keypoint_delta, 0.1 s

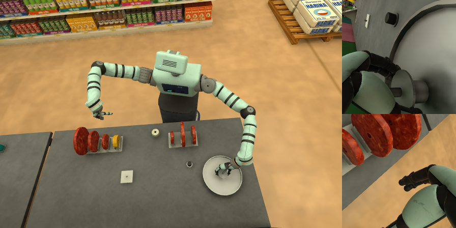R -490 985 592, 37 88 29, -92 39 -1, 81, tips 13 -10 103, 18 89 104, 3 89 105. L 251 1205 265, -5 91 -42, 99 1 -10, 48, tips 14 -8 105, 21 -68 105, 6 -70 106. Base. Camera 2051, -6 86 51, 100 6 0

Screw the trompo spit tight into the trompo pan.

R499500501501499500501500500t500500500 L499498501503500500495500502t500501500i500499500m500499500 B500500500
